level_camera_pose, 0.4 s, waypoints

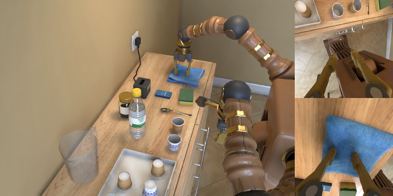R 181 757 1236, 0 100 0, 95 0 -32, 44. L 232 603 633, 5 94 34, 27 -34 90, 39. Camera 789, 0 60 80, 100 0 0
R545689559500600500595500468044 L558651408505594534527466590039

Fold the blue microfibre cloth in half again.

R544689560500600500595500470044 L553650387502599514530486594039
